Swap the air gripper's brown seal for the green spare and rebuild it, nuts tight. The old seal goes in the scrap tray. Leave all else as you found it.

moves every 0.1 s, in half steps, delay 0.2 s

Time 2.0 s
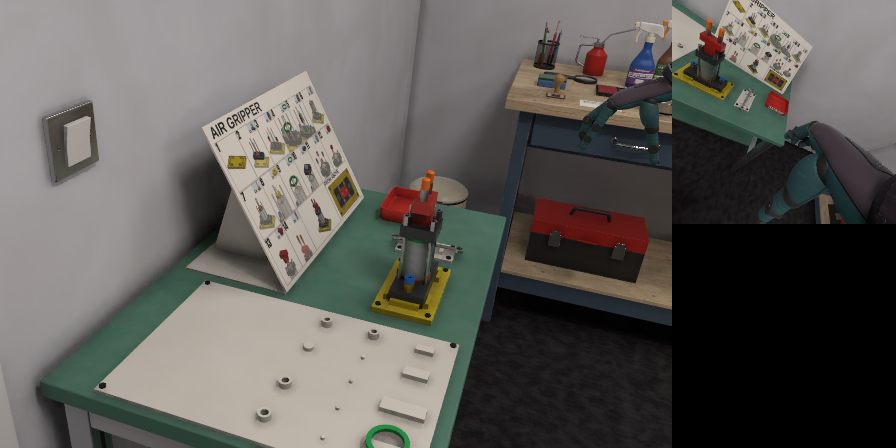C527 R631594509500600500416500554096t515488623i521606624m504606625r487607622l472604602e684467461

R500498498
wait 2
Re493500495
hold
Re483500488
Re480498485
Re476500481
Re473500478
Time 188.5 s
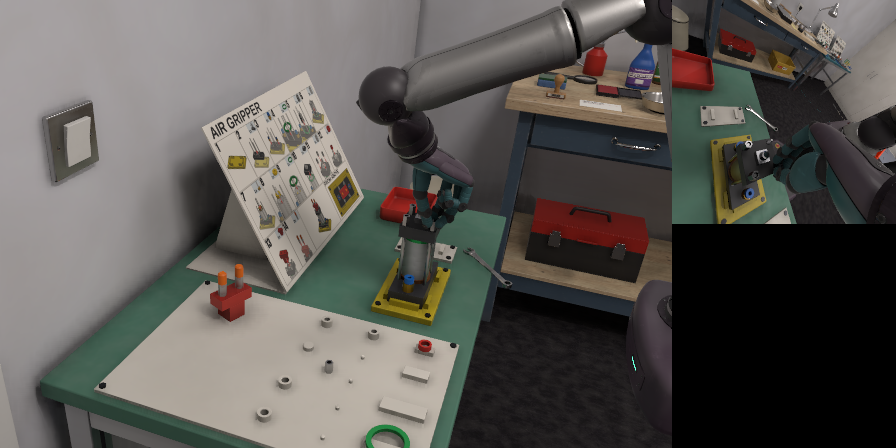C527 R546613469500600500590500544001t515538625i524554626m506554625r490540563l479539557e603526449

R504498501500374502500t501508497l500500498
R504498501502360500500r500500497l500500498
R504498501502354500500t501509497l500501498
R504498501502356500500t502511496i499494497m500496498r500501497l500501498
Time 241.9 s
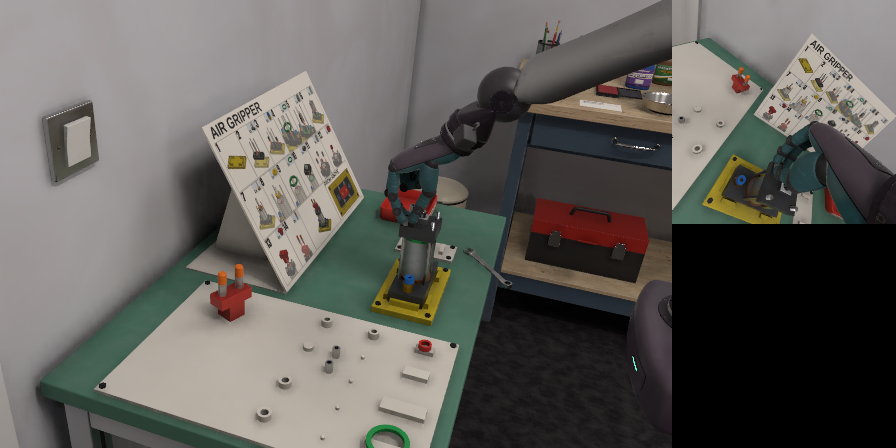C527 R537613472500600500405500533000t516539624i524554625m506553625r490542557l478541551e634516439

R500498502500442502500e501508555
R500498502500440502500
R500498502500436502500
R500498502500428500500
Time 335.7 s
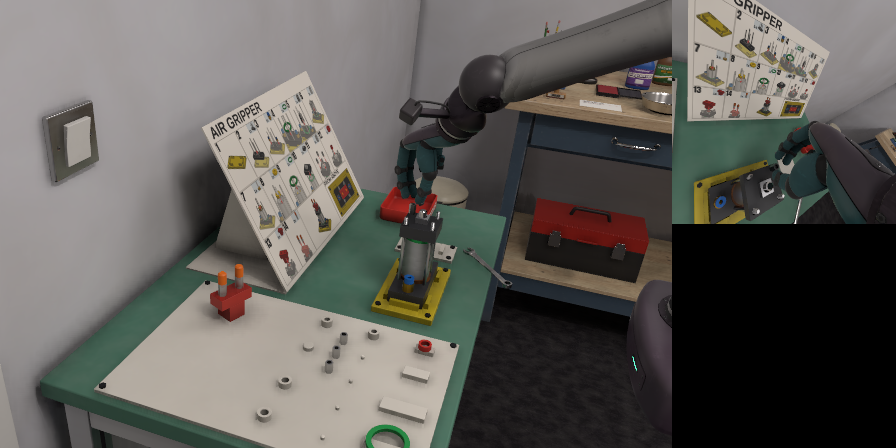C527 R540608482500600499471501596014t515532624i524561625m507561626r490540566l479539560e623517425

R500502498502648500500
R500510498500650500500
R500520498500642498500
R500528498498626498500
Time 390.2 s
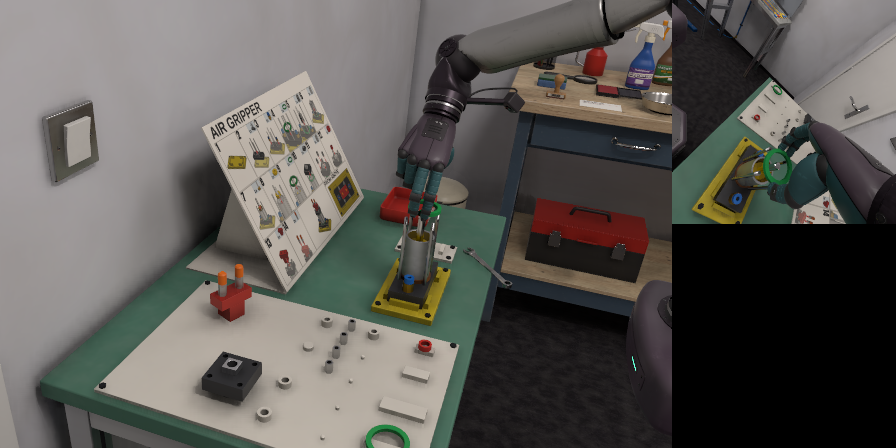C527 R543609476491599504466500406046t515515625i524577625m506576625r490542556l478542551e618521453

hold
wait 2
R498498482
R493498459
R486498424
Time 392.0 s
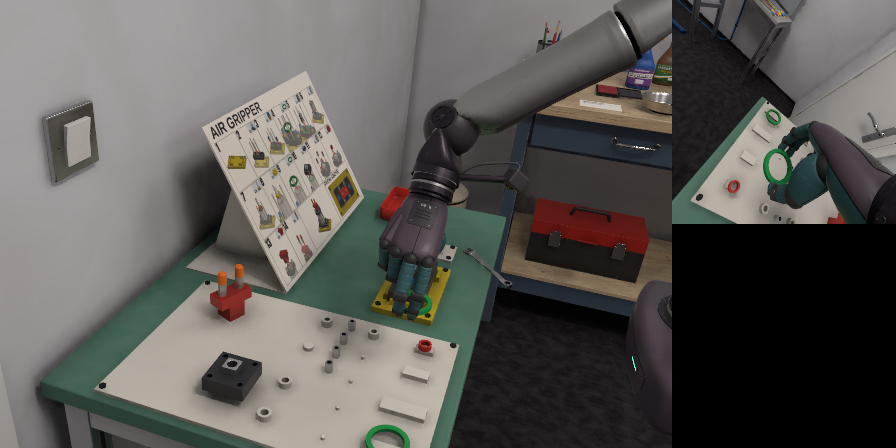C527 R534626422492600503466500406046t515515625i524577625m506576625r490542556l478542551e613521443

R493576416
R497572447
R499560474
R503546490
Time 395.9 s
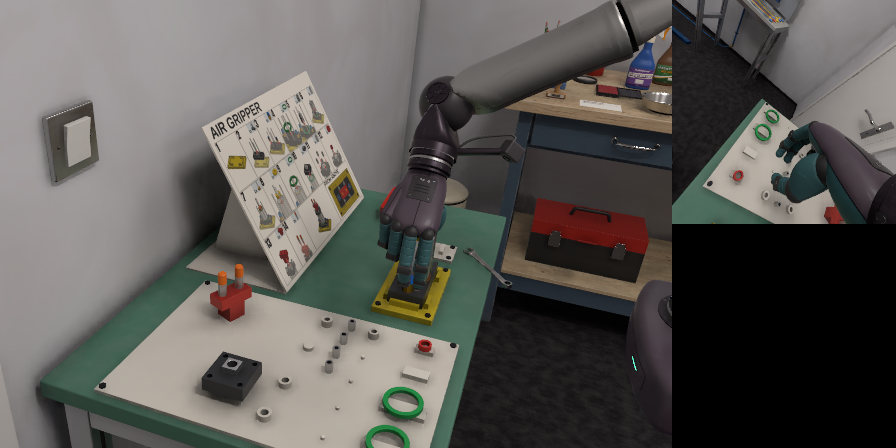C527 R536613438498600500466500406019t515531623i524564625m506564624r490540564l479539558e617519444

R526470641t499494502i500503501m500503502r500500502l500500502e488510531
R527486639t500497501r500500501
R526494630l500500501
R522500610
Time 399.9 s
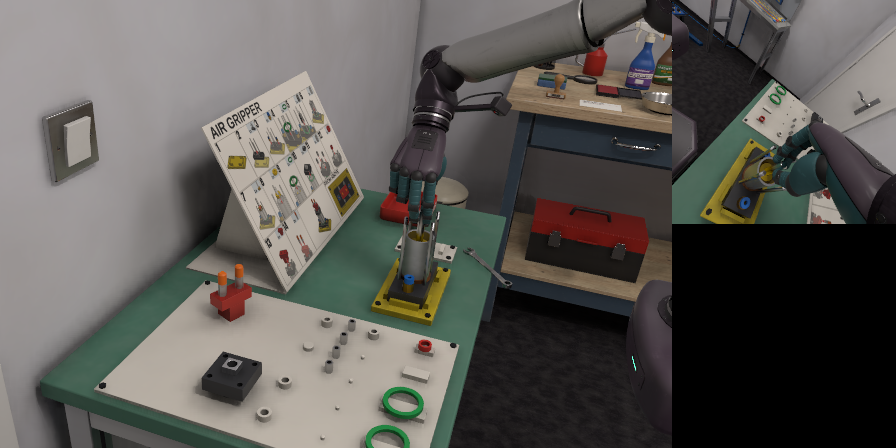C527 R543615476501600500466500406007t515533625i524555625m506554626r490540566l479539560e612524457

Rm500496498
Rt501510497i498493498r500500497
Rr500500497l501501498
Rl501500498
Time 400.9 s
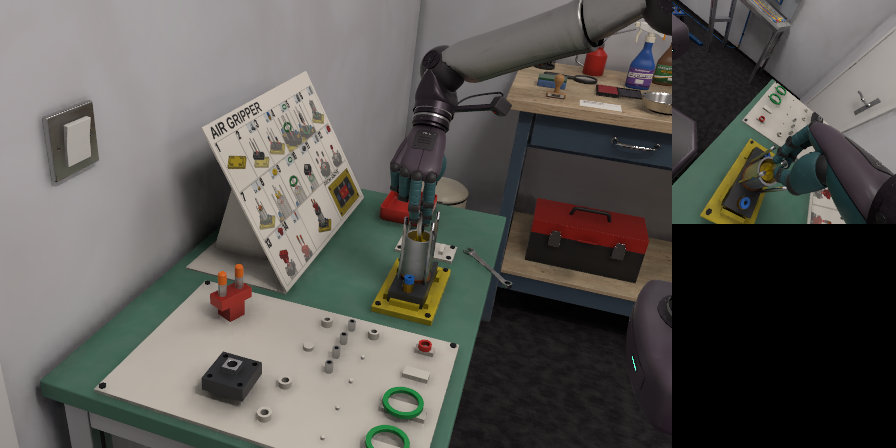C527 R543615476501600500466500406003t515537624i524554626m506555625r490540559l479540554e612524457

Rt502510497r500501499l500501499
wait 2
R502490500r499501499l500501499
R502478500
R502454500t502511496m500496498r499501499
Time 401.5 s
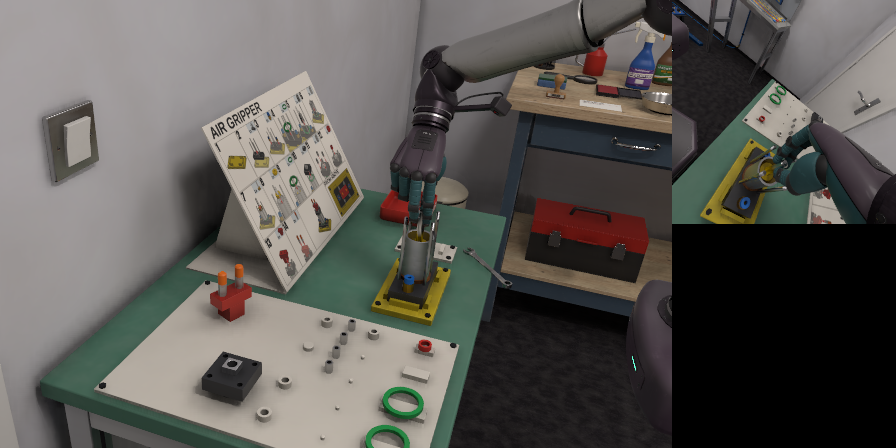C527 R543615476501600500466500406003t515537624i524554626m506555625r490542557l478541552e612524457

R502434500t502512496i498493497m500495498
R502416498
R502406498t502513496i498492497m499494497
R504412499t502514495i498491497
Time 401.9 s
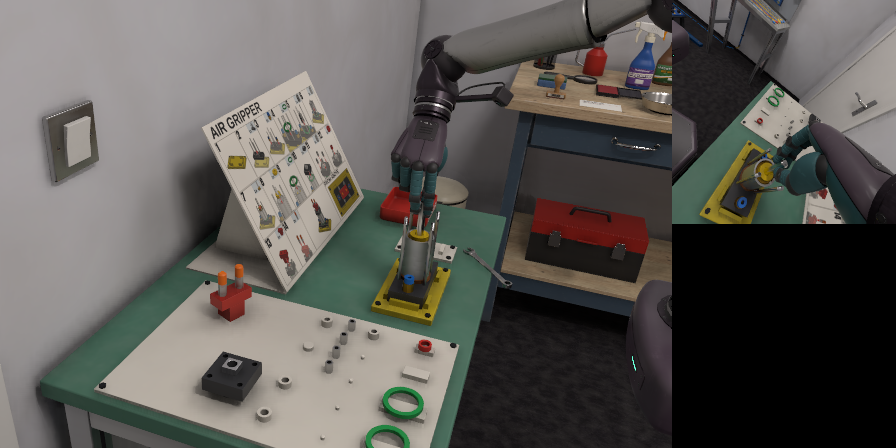C527 R543608476501600500466500406003t515537624i524555626m506555625r489543556l478542551e614523455

R504426501
R504450501
hold
hold
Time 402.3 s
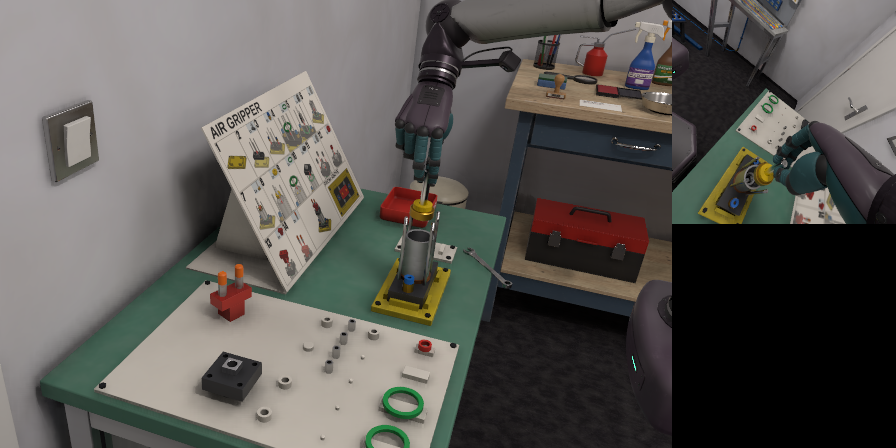C527 R543595476501600500466500406002t515538624i524554626m505554624r489543556l478542551e617521452

hold
hold
hold
hold
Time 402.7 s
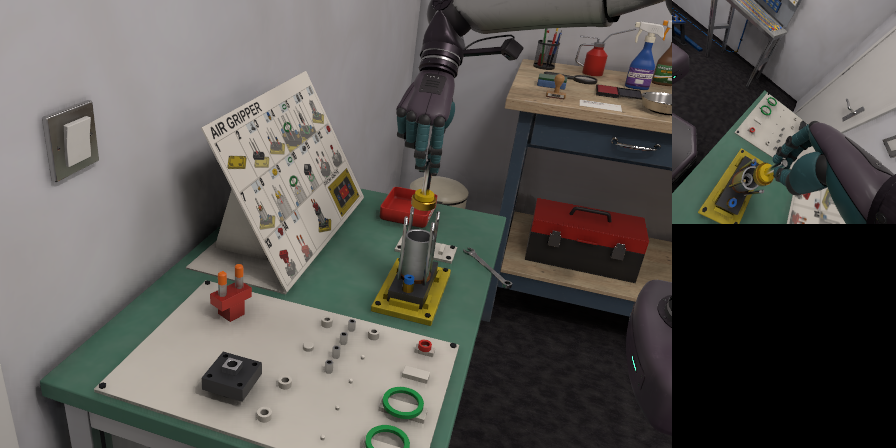C527 R543593476501600500466500406002t515538624i524555626m505554624r489543556l478542551e617521452

R488498484
R474498470
R454498450498498498500
R443498438496500498500
R434502433494500497500
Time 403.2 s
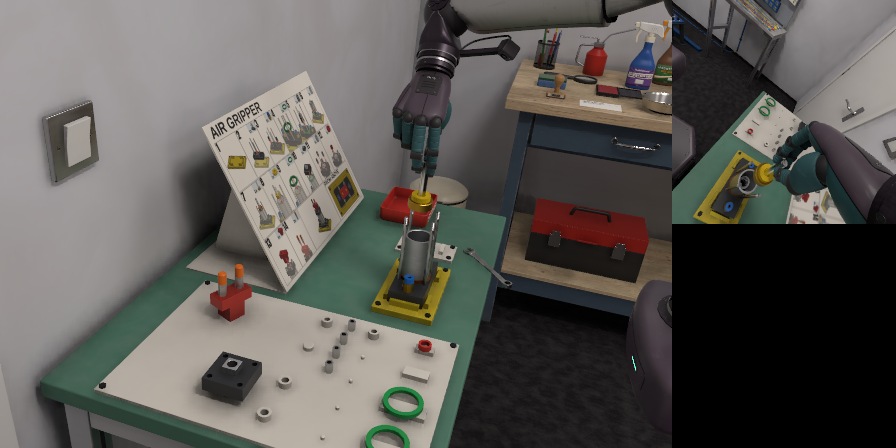C527 R540593472501600500466500406002t515538624i524555626m505554624r489543556l478542551e616521452

R430508433
R422520435496500498500
R415534439
R406552446t502513496i497490496
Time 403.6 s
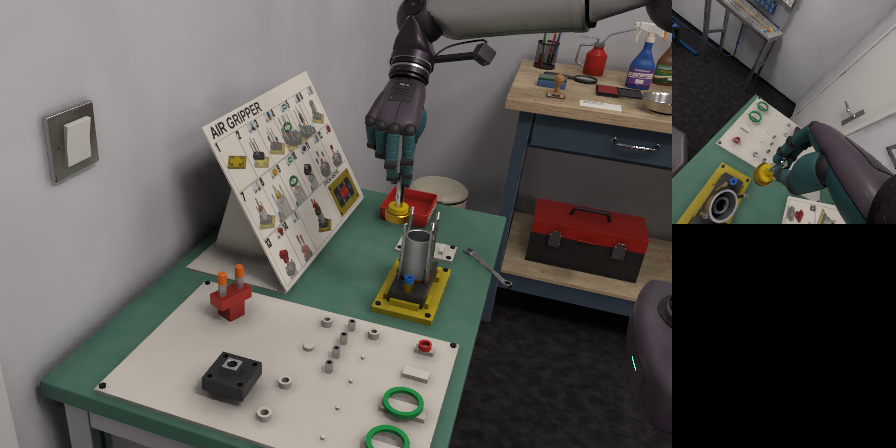C527 R528594462503600497466498406002t515538624i524555626m505554624r489543556l478542551e609524453

R399568453e412550507
R395578456
R392584458
R392586460
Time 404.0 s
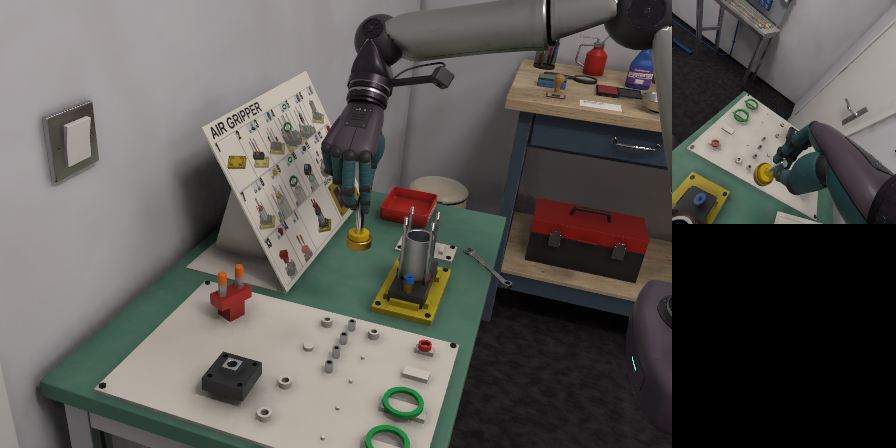C527 R512604454504600497466498406002t515537624i524554626m505554624r489543556l478542551e596531454

R396588462
R411588468
R433588475
R460578485
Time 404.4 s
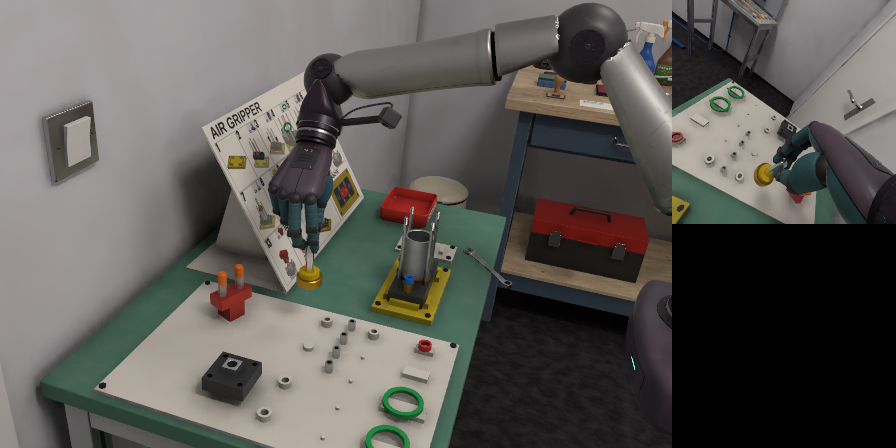C527 R495618448504600497466498406002t515537624i524554626m505554624r489543556l478542551e581544455

R481564493
R494546497m501496498
R500532500
hold
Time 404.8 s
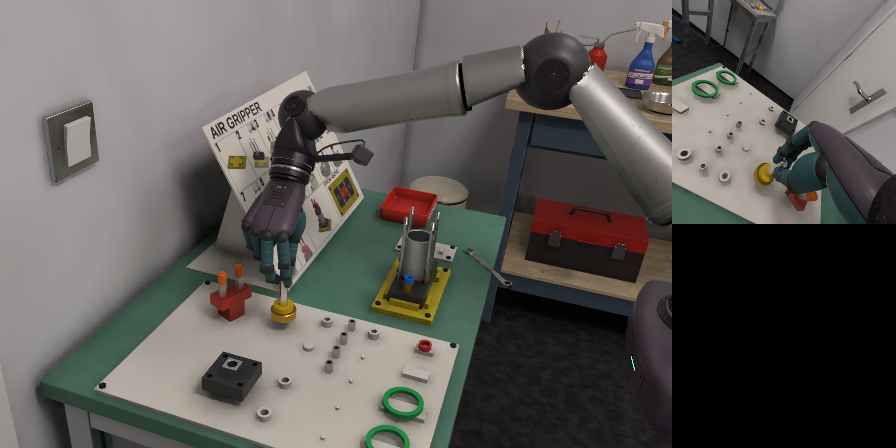C527 R490630446504600497466498406002t515537624i524554626m506554624r489543556l478542551e575551456

hold
hold
hold
hold
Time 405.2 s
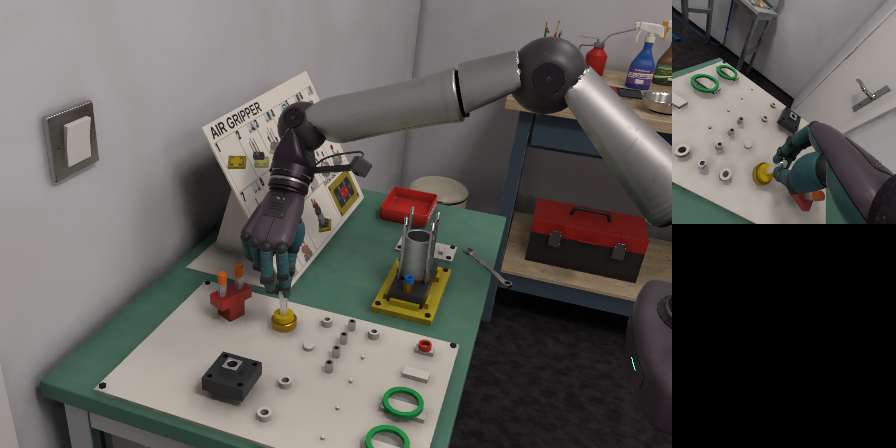C527 R490632446503600497466498406002t515537624i524555626m506554625r489543556l478542551e575552456

hold
R504500501t501507498i499495498m500498499
Rt500501500i500499500m500499500
Rt500498500i500502500m500502500
Rt500496500i500504500m500504500
Rt500490500i500513500m500511500r500499502l500499501
Rt500490499i500514499m500512500r501497503l501498505
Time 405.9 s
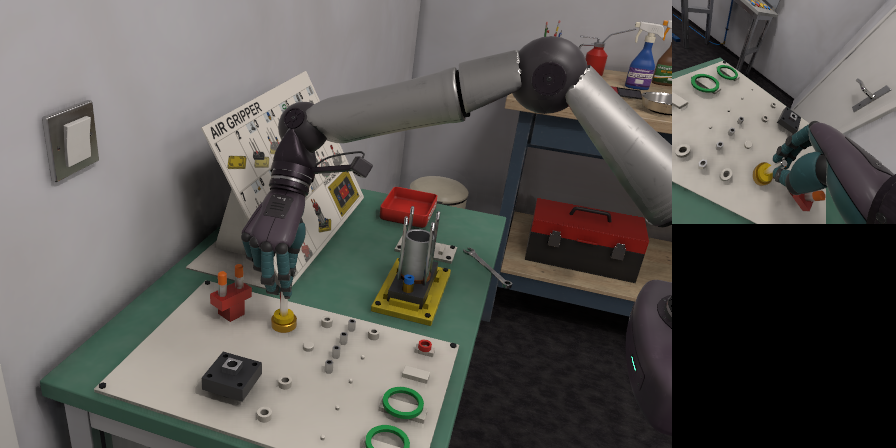C527 R490632446503600497466498406005t515535625i525556626m506555625r489543556l478542551e575552456

Rt500494499i499508499m500508500r500498506l500499503
Rt500499500i499501500m500502501r500499504l501498505
Ri499497500r500500503l500500503
Rr500500502
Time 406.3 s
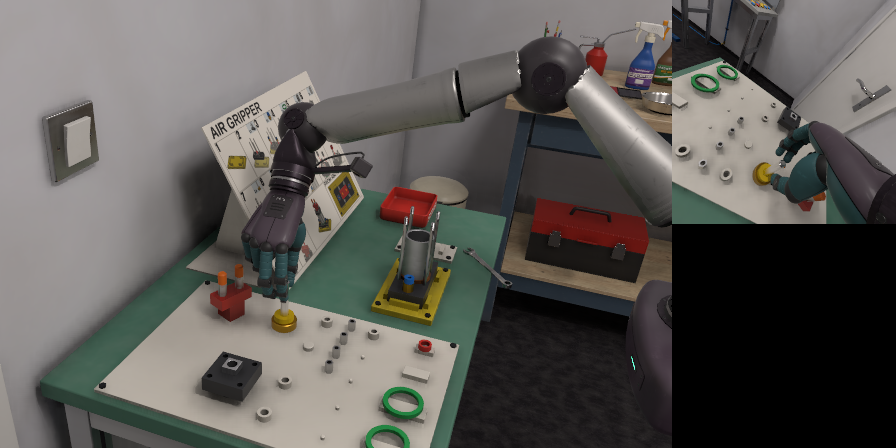C527 R490632446503600497466498406026t515526624i524568625m507567625r490540560l478541554e575552456

Rr500500502l500500502
Rr500500502
Rr500500502
Rr500500502l501500501
Rr500500502
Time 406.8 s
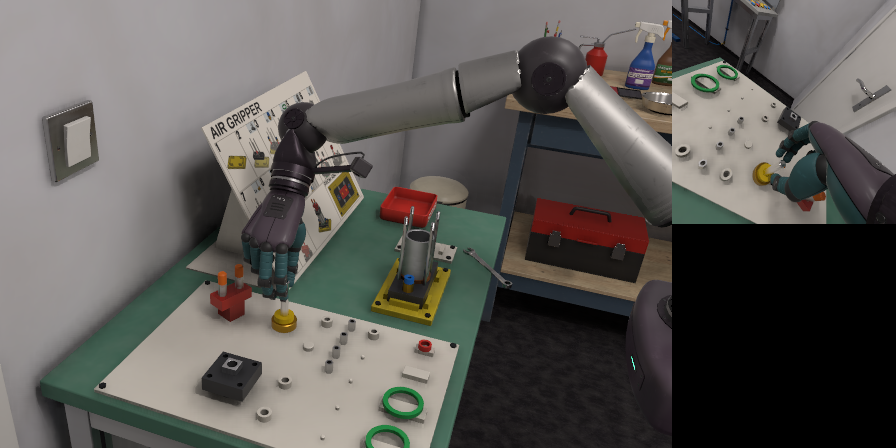C527 R490632446503600497466498406024t515527625i523566625m506566626r490540565l479540559e575552456

hold
Rl500499501
R502488500t500489500i500512500m500512500
R502470502t500482500i500519500m500519500
R515448506
R541430511500500502500
R570422519502500502500
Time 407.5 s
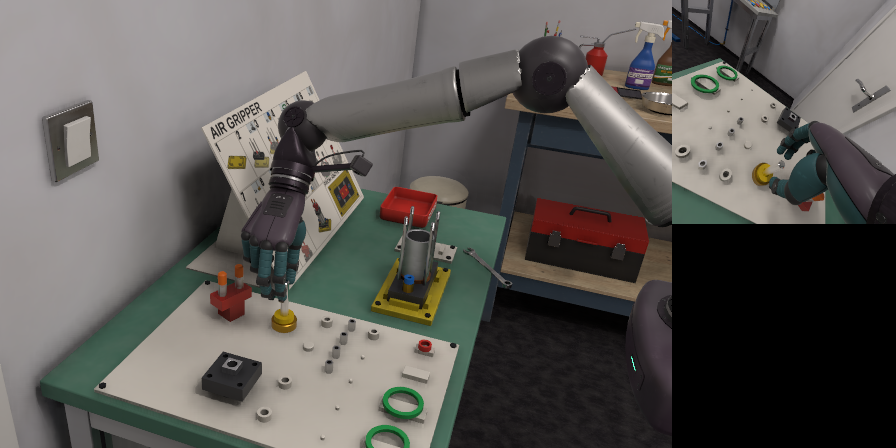C527 R490630446503600497466498406049t515515625i524579626m507579626r490540566l478539560e576550456

R595422526501500504500e582414490
R611426532503500504500
R618430535
R620440542505500507500
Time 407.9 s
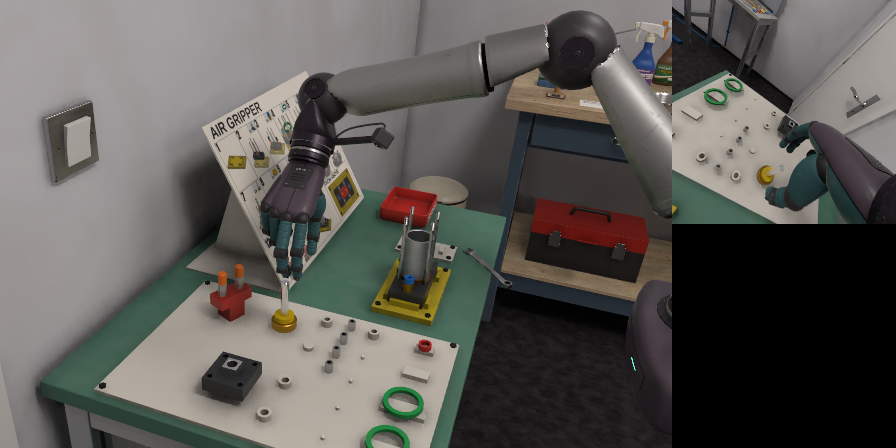C527 R500618449502600497466498406061t515509625i524584625m507585626r490540566l478539560e588537455

R615452545506500513500
R608466552509500521500
R600480557512500532500
R593492562515500538500
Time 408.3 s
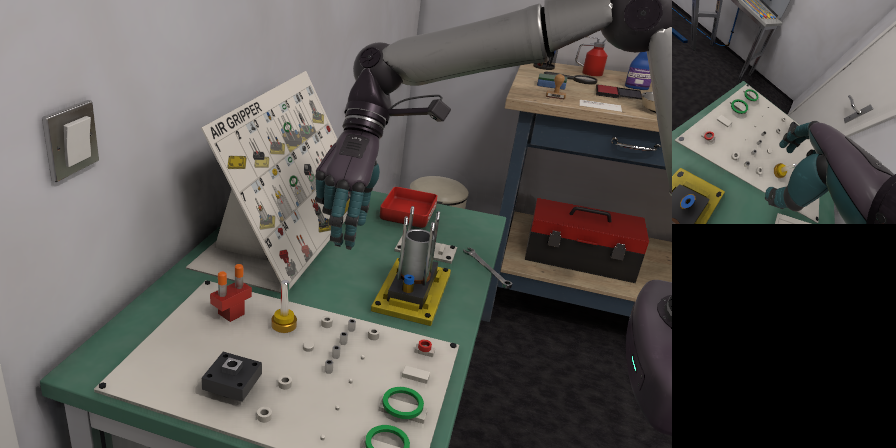C527 R518609455496600500466499406061t515509625i524584625m507585626r490540566l478539560e605526452

R588500566515500542500
R584506567515500542500
R580508567515500540500
R571508560514500536500
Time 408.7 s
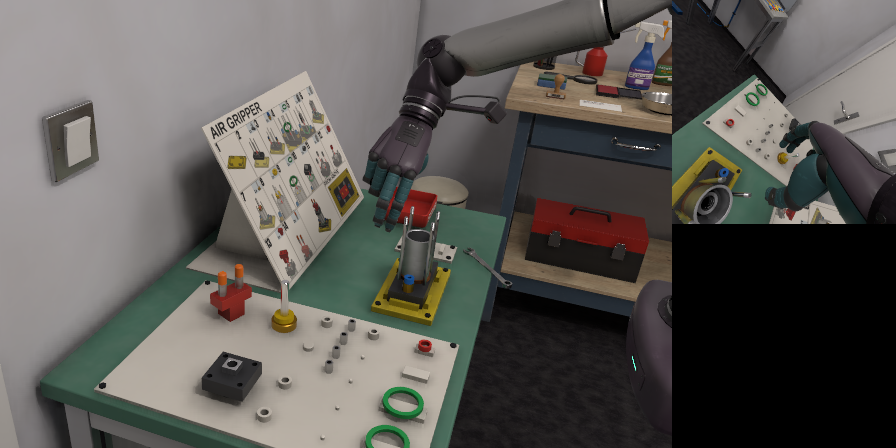C527 R532608465475597508466499406061t515509625i524584625m507585626r490540566l478539560e621519448

R557506546512500530500
R538504531510500519500
R522500517505500511500
hold
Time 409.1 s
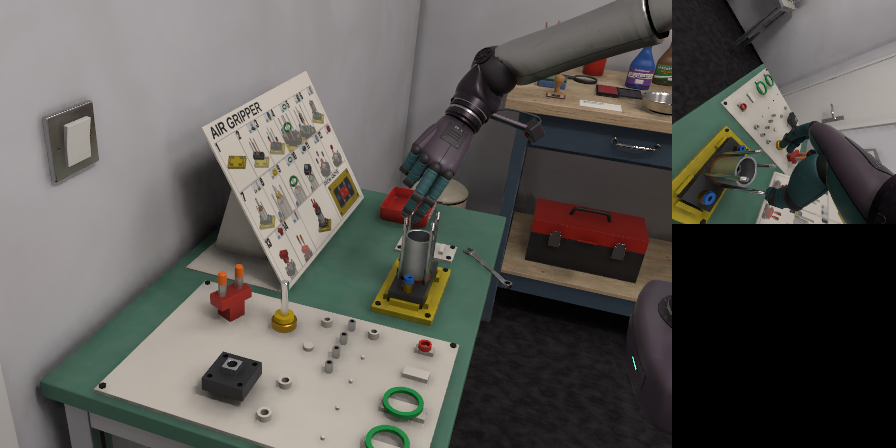C527 R542609475457589515466499406061t515509625i524584625m507585626r490540566l478539560e629517445

hold
hold
hold
hold
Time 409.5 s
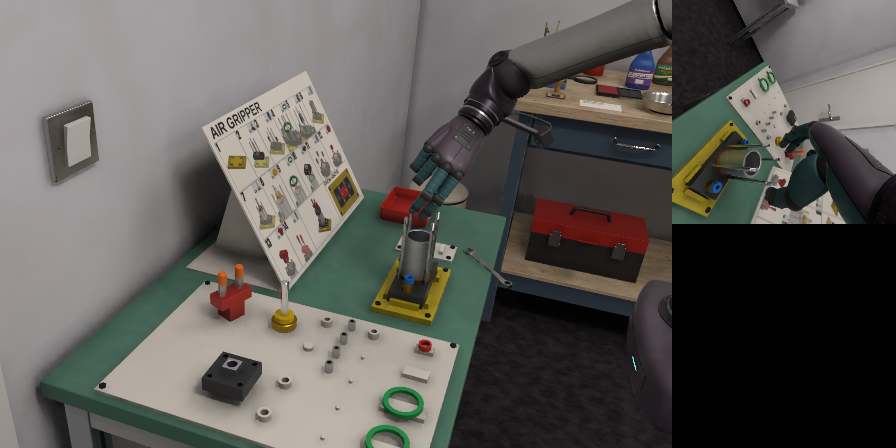C527 R544609476455588516466500406061t515509625i524584625m507585626r490540566l478539560e629517445

hold
R502514500
R502532498
R502552498
R502566498
R502566498
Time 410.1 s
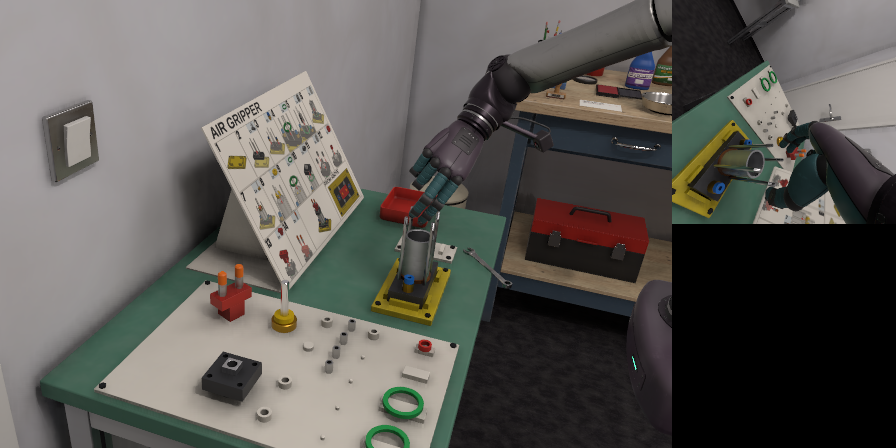C527 R544613476455588516466500406061t515509625i524584625m507585626r490540566l478539560e628517447

R502560498
R502546498
R502536498
R502522500
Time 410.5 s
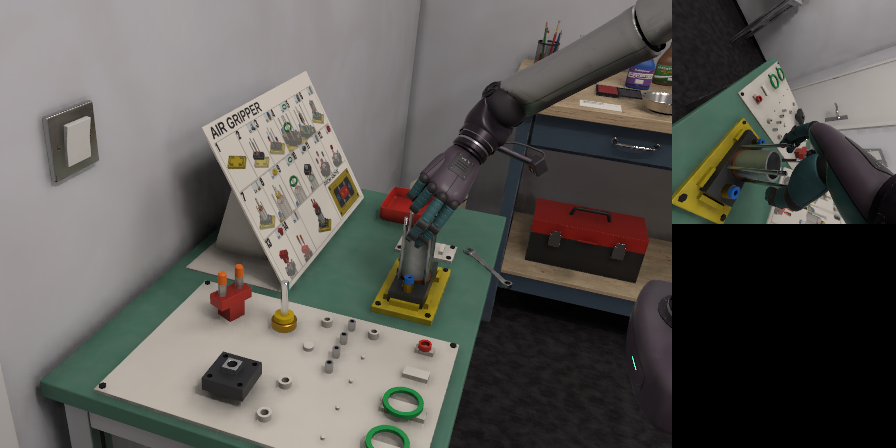C527 R544623476455588516466500406061t515509625i524584625m507585626r490540566l478539560e624519451

hold
hold
hold
hold
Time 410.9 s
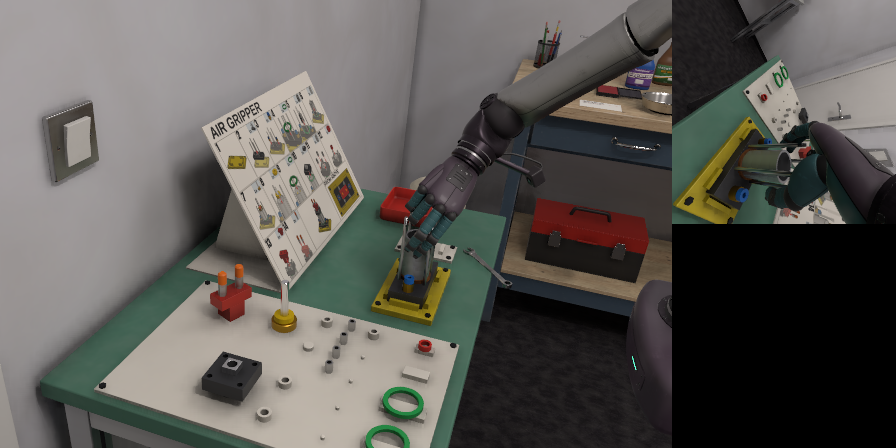C527 R544625476455588516466500406061t515509625i524584625m507585626r490540566l478539560e623520453

Rt500505500i500495500m500495500
hold
Rt500505500i500495500m500495500
Rt500504500i500495500m500494500
Rt500504500i500495500m500494500
Rt500504500i500495500m500494500
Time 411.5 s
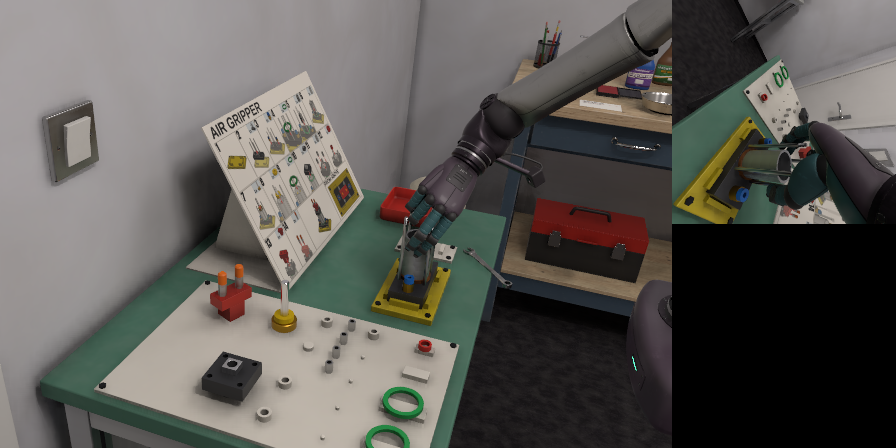C527 R544625476455588516466500406051t515514625i523579625m506579626r490540566l478539560e623520453

Rt500504500i500495500m500494500
Rt499500500i500499500m500499500
Rt500506499i500498500m500497499r500500499l501500499
Rt500512498i500495499m500495498r500500497l501500497
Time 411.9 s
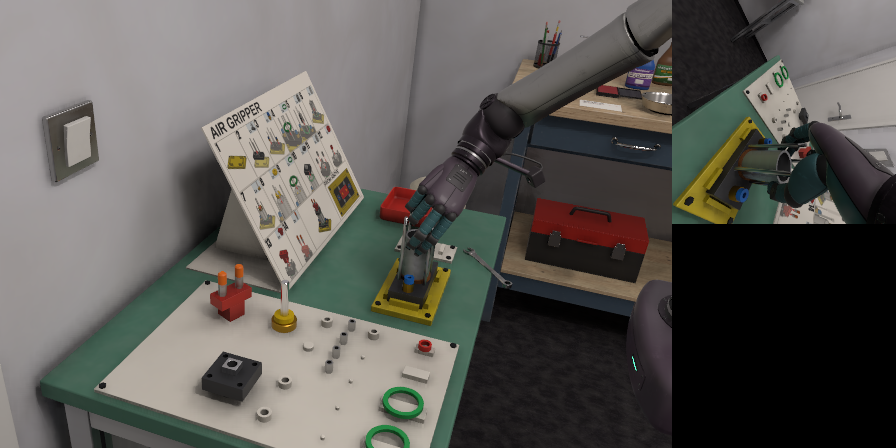C527 R544625476455588516466500406043t515516625i524575626m506574626r490540566l478539560e623520453

Rt501515497i499493498m500493497
Rr500500497
Rt501515498i499492499m499491498r500500497l501501497
hold
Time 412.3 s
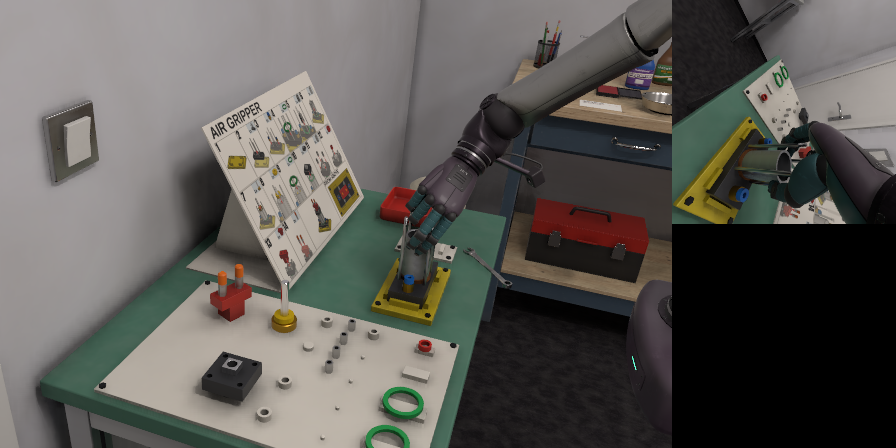C527 R544626476455588516466500406041t515518624i524574625m507573625r490540563l479539557e623520453

Rr500500497
Rt501513498i500493499m500493498r500501497l500500498
Rt501511498i500494499m500494498l500500498
Rr500501497l500500498
Rl500501498
R502494498t500511498r500501498
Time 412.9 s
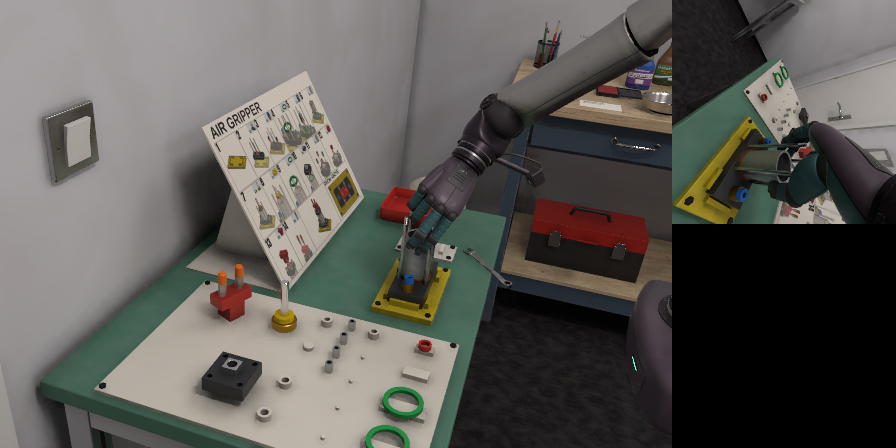C527 R544625476455588516466500406041t516518624i524574625m506573625r490541558l479540553e623520453

R504484499
R502466500
R502444500i499495499m500495499r499502499l500501499
R502424500
R502408498t500513498i499494499m500494499
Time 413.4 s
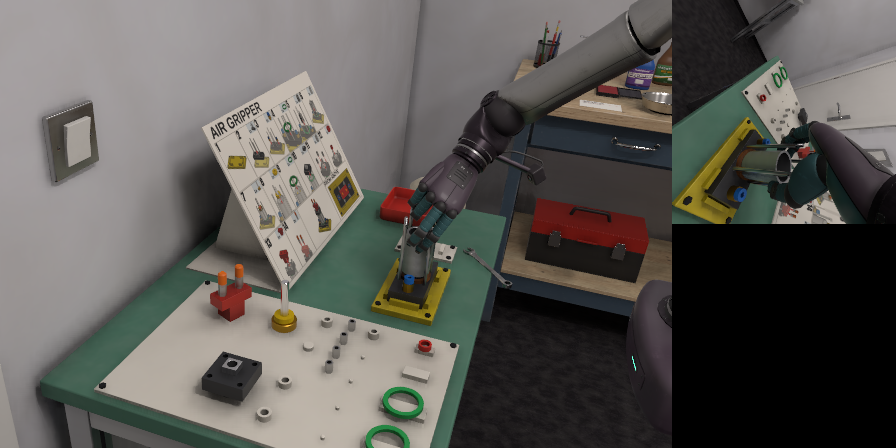C527 R544623476455588516466500406041t516517624i524574625m506573625r490541556l479541551e625519451

R502398498t500514498i499493499m500493498
R502394498t501516498i499492499m500492498
R502402498
R502416500
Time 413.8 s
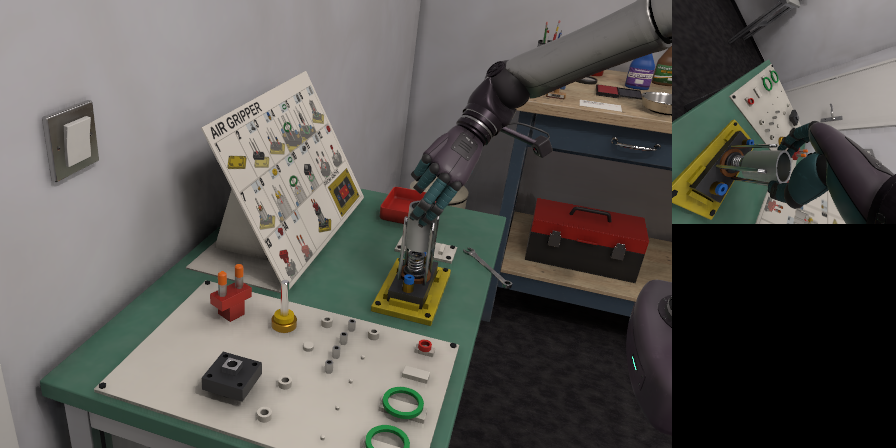C527 R544608476455588516466500406041t515518624i523574625m506573626r490543556l478542551e630516444

R504438501
R502462500
hold
hold
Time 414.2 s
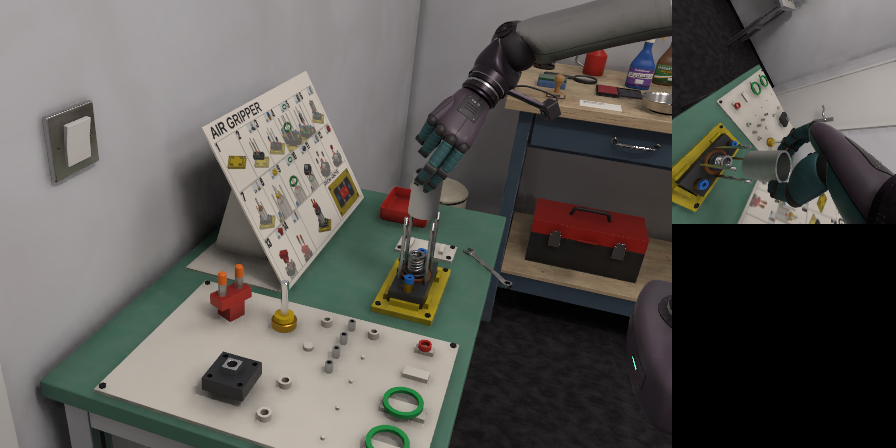C527 R544596476455588516466500406041t516518625i523574626m506573626r490543556l478542551e633516440

hold
hold
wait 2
R488498484
R472498466500500498500
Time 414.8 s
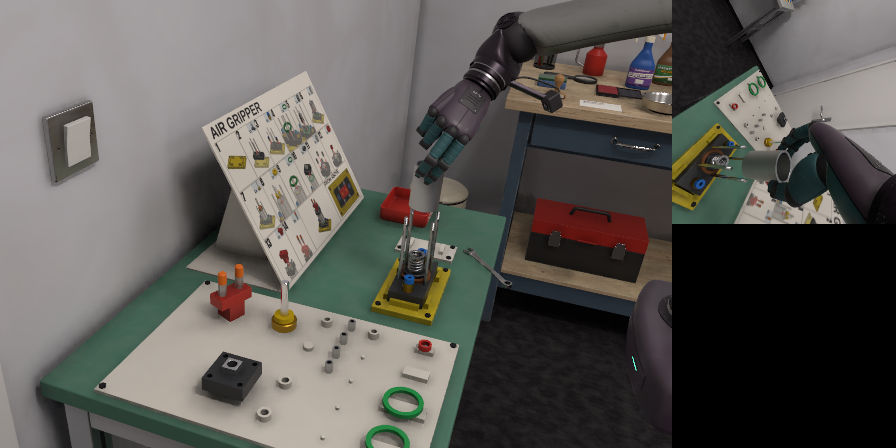C527 R544594476455588516466500406041t516518625i523574626m506573626r490543556l478542551e634516440

R445498441
R426502420
R409510406502500498500
R400520400
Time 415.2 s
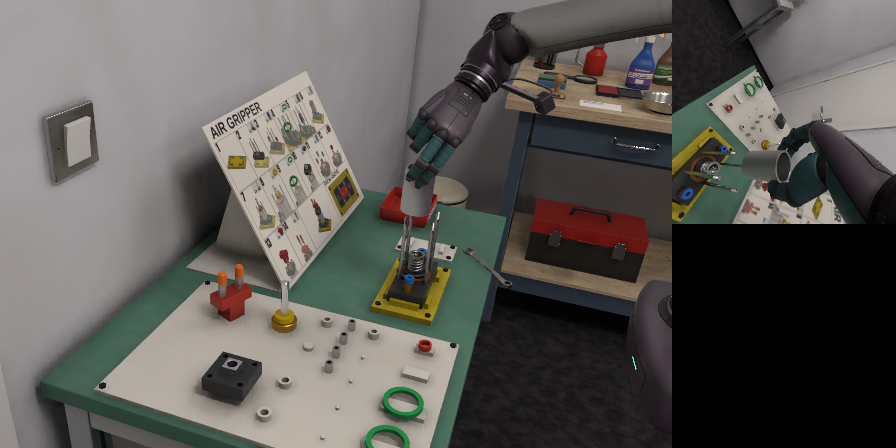C527 R536595468456588516466500406041t516518625i523574626m506573626r490543556l478542551e632516440

R395536406t500515497
R394552412500500500500
R394562418
R393568420
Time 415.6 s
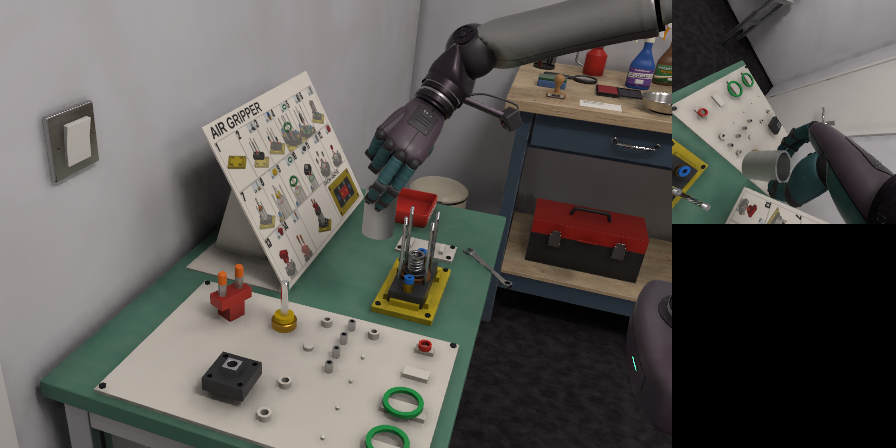C527 R520600454457589517466501406041t516518625i523574626m506573626r490543556l478542551e624518444

R393570420
R395572422
R395572422e391552502
R397574424e390558494
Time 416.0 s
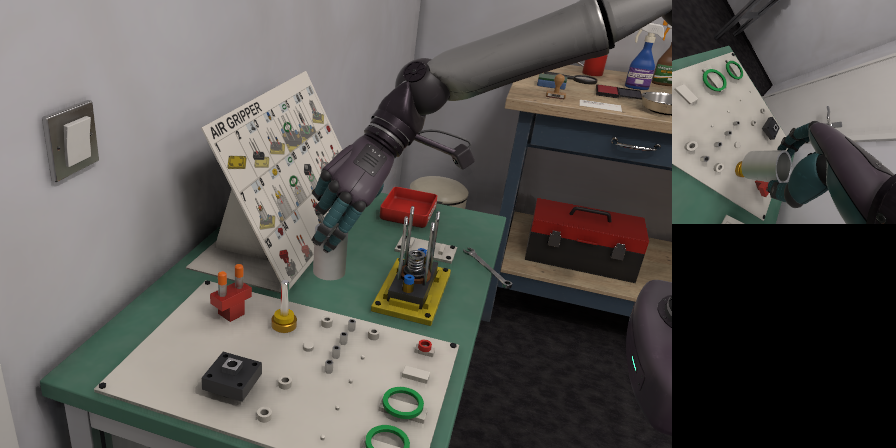C527 R502611441457589517466501406041t515518625i523574626m506573626r490543556l478542551e608523448

R408578434e398560493
R426580446e410558494
R454576466
R476566483
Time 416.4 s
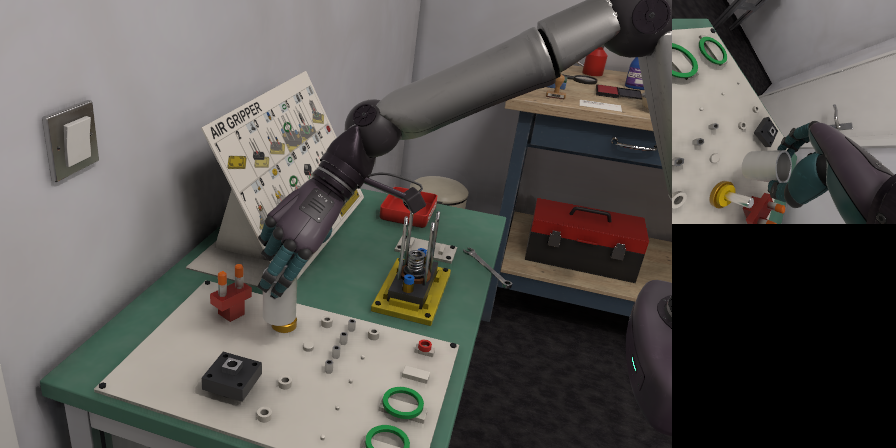C527 R487623430457589517466501406041t515518625i523574626m506573626r490543556l478542551e592532447

R493550495
R498534500
R502520502
hold
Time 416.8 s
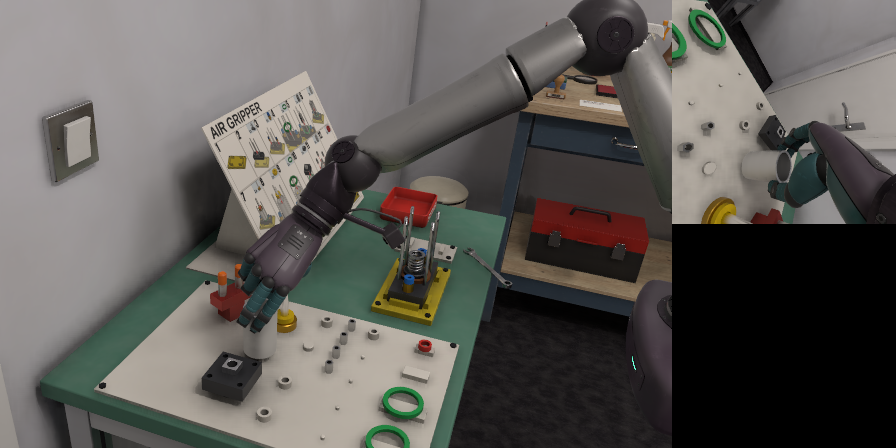C527 R483633428457589517466501406041t515518625i523574626m506573626r490543556l478542551e586537449

hold
hold
hold
hold
hold
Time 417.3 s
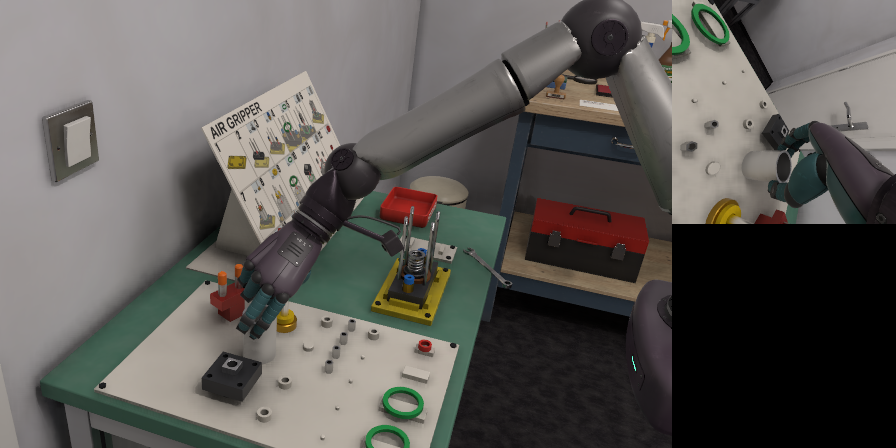C527 R483634428457589517466501406041t515518625i523574626m506573626r490543556l478542551e586538449

R504498502
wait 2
Rt500508499i500496499m500496499
Rt499500500i500499500m500499500
Rt500498500i500502500m500502500
Rt500496500i500504500m500504500
Rt500491500i500511500m500512500r500499502l500499501
Rt500491500r501497503l501498505
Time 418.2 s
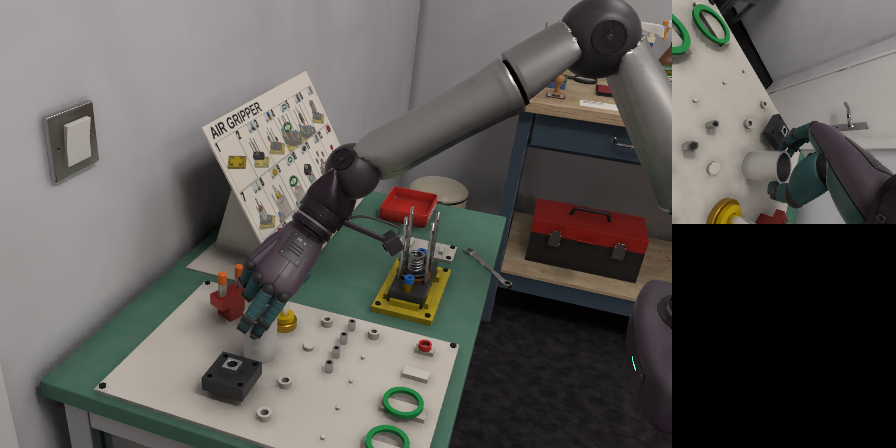C527 R483634428457589517466501406044t515516625i523575626m506574626r490543556l478542551e586538449

Rt500495500i500506500r500498506l500499504
Rt500500499m500502500r500499504l501498504
Rt500502500r500500503l500499504
Rt500501500r500500502l501499504
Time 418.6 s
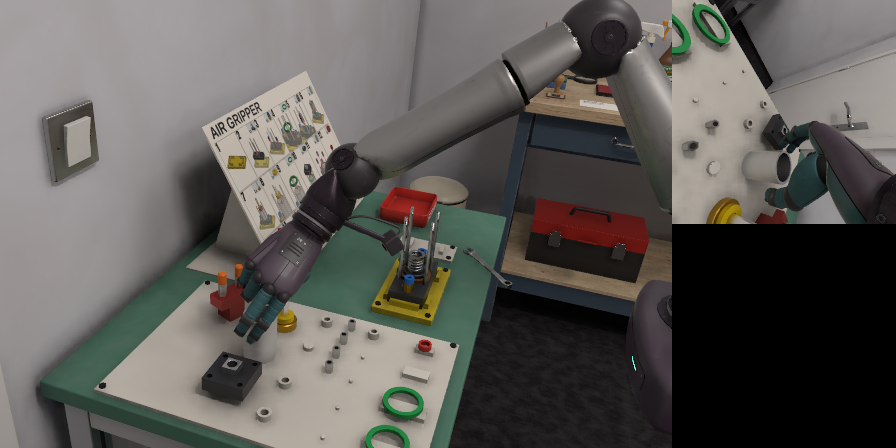C527 R483634428457589517466501406062t515508625i524585626m506585626r490540560l478540555e586538449

Rm500499499r500500502
Rr500500502
Rr500500502l500500501
Rr500500502
Rr500500502
